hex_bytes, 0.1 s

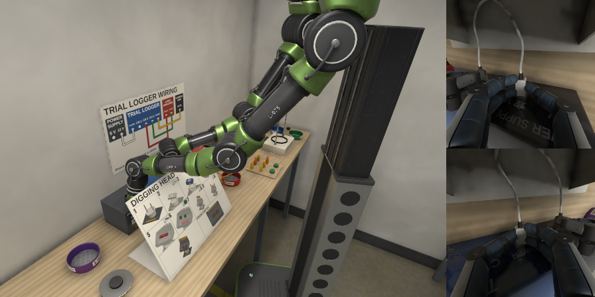R -225 704 846, -26 91 -32, -40 -40 -82, 9, tips 0 -13 144, 12 13 146, -12 13 145. L -274 704 762, 16 92 36, -55 38 -74, 9, tips 0 14 144, 12 -13 146, -12 -12 146. Base. Camera 766, 2 47 88, 100 -4 0

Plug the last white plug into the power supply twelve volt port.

807803802800806803FFF8008008008008008008008008008107FA803800800800FFF800800800800800800800800800800800800
